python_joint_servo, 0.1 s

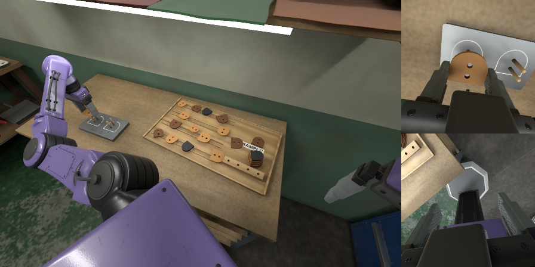R joints 168 25 54 114 5 -96 88, 326 -66 328, 0 0 -100, 0 -100 0, 94. L joints 121 126 90 64 -71 -130 11, 60 809 84, 1 1 -100, 48 -88 -1, 59. Torso joints 707. Base. Head 50 51. Camera 99 59 597, 41 48 -78, 77 -64 0
right.servo_j([2.937, 0.433, 0.946, 1.993, 0.085, -1.680, 1.536])
right.gripper.move(0.094)
left.servo_j([2.118, 2.201, 1.565, 1.123, -1.240, -2.266, 0.185])
left.gripper.move(0.059)
torso.move(0.707)
base.move(0.000, 0.000, 0.000)
head.move(0.871, 0.888)

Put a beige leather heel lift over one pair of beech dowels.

left.servo_j([2.122, 2.202, 1.559, 1.117, -1.256, -2.251, 0.171])
left.gripper.move(0.049)
